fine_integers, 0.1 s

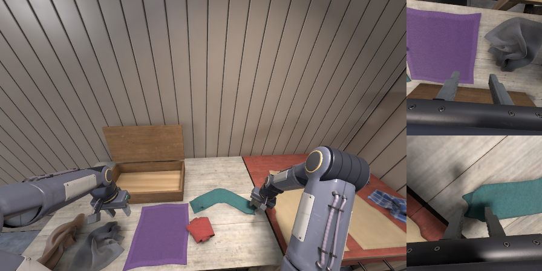R 442 -327 52, 9 15 -98, 54 82 18, 36. L 368 309 222, 0 -1 -100, 0 100 -1, 51. Base. Camera 61 -7 796, 83 -6 -56, -8 -100 0
44210,-32669,5194,8838,29537,2727,3595,36803,30935,22159,56,31376,-82,5099,0,0,0

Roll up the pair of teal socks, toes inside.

44808,-32087,5384,8895,29769,1647,3595,36798,30921,22167,57,31376,-99,5099,-2,-11,-3
